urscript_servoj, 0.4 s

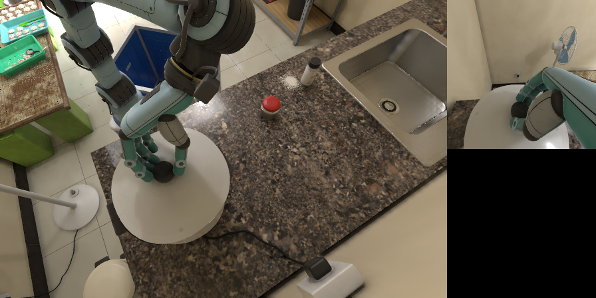R joints -69 9 10 65 -45 105 139, 623 474 279, 44 17 -88, 35 -94 0, 35, tips 18 31 147, 26 84 149, 4 84 150, -14 77 145, -33 80 130. Camera 713 623 649, -39 -13 -91, -26 96 -3
servoj([-1.1963, 0.1572, 0.1765, 1.1367, -0.7851, 1.8333, 2.4268])
rq_move(177)
set_thumb([0.018, 0.031, 0.147])
set_index([0.026, 0.084, 0.149])
set_middle([0.004, 0.084, 0.150])
set_ring([-0.014, 0.077, 0.145])
set_little([-0.033, 0.080, 0.130])

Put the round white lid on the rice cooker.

servoj([-1.1778, 0.1424, 0.1891, 1.1611, -0.7828, 1.8341, 2.4513])
rq_move(210)
set_thumb([0.023, 0.071, 0.131])
set_index([0.024, 0.058, 0.141])
set_middle([0.005, 0.068, 0.144])
